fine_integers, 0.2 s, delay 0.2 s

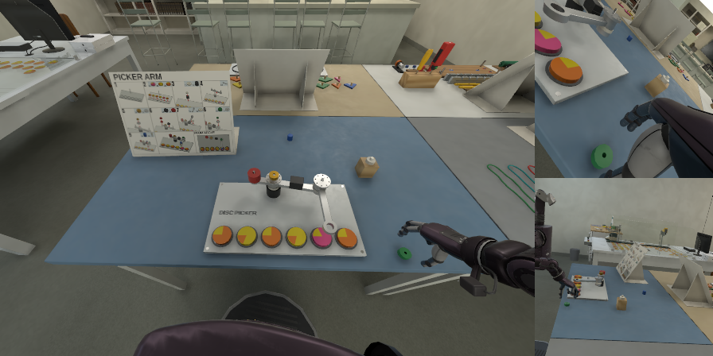R 338 -321 55, 0 0 -100, 92 39 0, 62, tips 13 3 105, 19 78 106, 5 79 105, -8 34 56, -18 33 50. Base. Camera 124 11 511, 62 12 -77, 19 -98 0
33757,-32134,5483,17313,26192,-8,6238,1266,343,10460,1945,7757,10571,539,7926,10515,-798,3413,5553,-1791,3292,4994,0,0,0

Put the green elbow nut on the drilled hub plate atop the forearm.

33765,-32165,4095,17312,26195,-12,4283,1265,1950,10358,1943,6961,10474,535,6989,10446,-798,3413,5453,-1783,3234,4983,-18,0,-3
